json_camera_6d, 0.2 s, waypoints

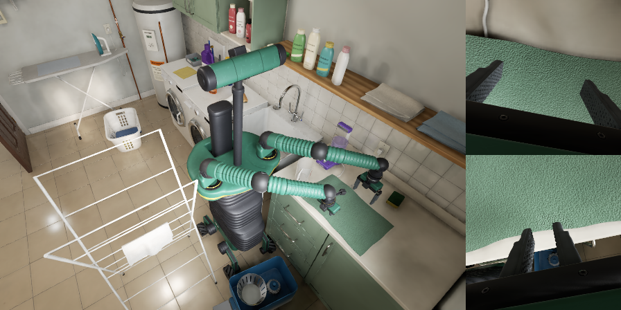R 518 302 1371, 32 50 81, 55 59 -59, 28. L 753 229 1462, 5 69 72, 48 62 -62, 110. Base. Camera 2173, -1 -70 -72
{"right": {"position": [0.518, 0.302, 1.371], "rotation": [0.770, -0.633, 0.084, 0.552, 0.593, -0.587], "gripper": 0.028}, "left": {"position": [0.753, 0.229, 1.462], "rotation": [0.877, -0.375, 0.301, 0.479, 0.620, -0.622], "gripper": 0.110}, "base": [0.000, 0.000, 0.000]}

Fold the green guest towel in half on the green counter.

{"right": {"position": [0.518, 0.302, 1.371], "rotation": [0.769, -0.633, 0.084, 0.552, 0.593, -0.587], "gripper": 0.028}, "left": {"position": [0.752, 0.215, 1.474], "rotation": [0.833, -0.401, 0.382, 0.554, 0.595, -0.583], "gripper": 0.110}, "base": [0.000, 0.000, 0.000]}
